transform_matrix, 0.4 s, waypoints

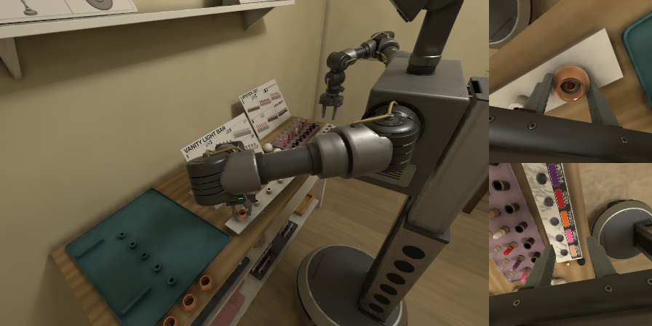R 373 -421 181, 0 0 -100, -100 4 0, 45. L 452 309 50, 0 0 -100, 74 67 0, 48. Base. Camera 65 755 722, 50 -63 -59, -81 -58 -7
right matrix: -0.039 -0.999 0.004 0.373 -0.999 0.039 0.002 -0.421 -0.002 -0.004 -1.000 0.181; gripper: 0.045
left matrix: -0.669 0.744 0.000 0.452 0.744 0.669 -0.002 0.309 -0.001 -0.001 -1.000 0.050; gripper: 0.048
base: 0.000 0.000 0.000

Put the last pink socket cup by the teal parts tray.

right matrix: -0.042 -0.999 0.001 0.373 -0.999 0.042 0.002 -0.421 -0.002 -0.001 -1.000 0.181
left matrix: -0.675 0.737 0.003 0.449 0.737 0.675 -0.001 0.331 -0.003 0.002 -1.000 0.080; gripper: 0.044
